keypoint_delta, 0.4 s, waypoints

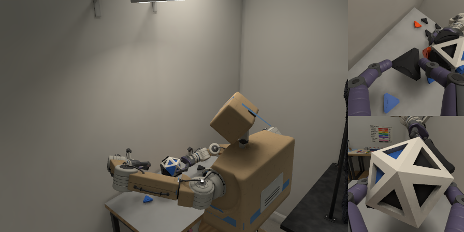R -57 858 1348, -80 -4 -59, -59 -1 80, 87, tips 0 -52 145, 0 51 146. L -206 830 1327, 47 53 70, 87 -41 -27, 43, tips 0 29 146, 0 -31 146. Base. Camera 1020, -2 38 93, 100 5 0

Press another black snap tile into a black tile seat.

R500499500492501511509501489t500530499i500450489 L519489514532458476572452492t500491498i500513497 B500500500
